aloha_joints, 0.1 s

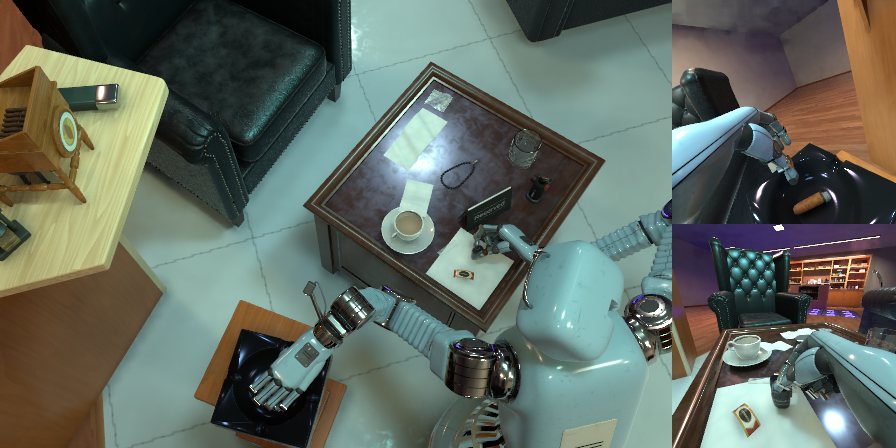R joints 83 65 -107 125 -34 -48 156, 532 -12 69, -5 63 -78, 98 19 9, 0, tips 19 78 127, 17 106 127, 7 70 80, -10 64 57, -22 63 50. L joints 64 24 67 141 -70 -96 12, 248 584 344, 12 33 -93, 62 -76 -19, 49, tips 16 -56 128, 25 -122 127, 7 -122 127, -11 -123 122, -27 -126 107. Torso joints 106. Camera -68 463 1682, 43 -6 -90, -21 -98 -4
[1.110, 0.415, 1.164, 2.457, -1.226, -1.674, 0.213, 0.46, 0.016, -0.056, 0.128, 0.025, -0.122, 0.127, 0.007, -0.122, 0.127, -0.011, -0.123, 0.122, -0.027, -0.126, 0.107, 1.446, 1.130, -1.865, 2.181, -0.596, -0.840, 2.725, 0.00, 0.019, 0.078, 0.127, 0.017, 0.106, 0.127, 0.007, 0.070, 0.080, -0.010, 0.064, 0.057, -0.022, 0.063, 0.050, 0.106]

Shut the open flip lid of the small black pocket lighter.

[1.110, 0.416, 1.164, 2.458, -1.226, -1.674, 0.212, 0.46, 0.016, -0.056, 0.127, 0.025, -0.122, 0.127, 0.007, -0.122, 0.127, -0.011, -0.123, 0.122, -0.027, -0.126, 0.107, 1.263, 1.163, -1.708, 2.097, -0.808, -0.694, 2.923, 0.00, 0.018, 0.087, 0.124, 0.018, 0.094, 0.125, 0.007, 0.069, 0.076, -0.010, 0.065, 0.057, -0.022, 0.063, 0.050, 0.105]
